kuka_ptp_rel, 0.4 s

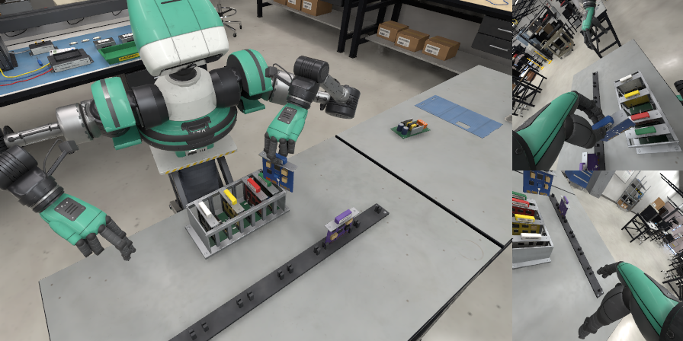R joints 72 90 -41 118 109 -72 -14, 430 -301 226, 1 0 -100, 72 70 1, 96, tips 15 -12 123, 24 105 124, 6 106 125, -9 40 66, -21 39 60. L joints 70 57 -28 129 99 -92 3, 373 136 254, 0 1 -100, -45 89 0, 9, tips 15 -34 124, 24 -58 125, 7 -59 125, -10 -43 56, -22 -42 51. Torso joints 222. Camera 911 -172 773, -67 31 -68, 43 90 -2

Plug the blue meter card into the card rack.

L: PTP_REL {A1 3.91, A2 -8.79, A3 -4.92, A4 -0.12, A5 -0.03, A6 -1.03, A7 -0.49}
L: GRIP(0.0)
L: SET_thumb({thumb_x 0.9, thumb_y 0.2, thumb_z 1.0})
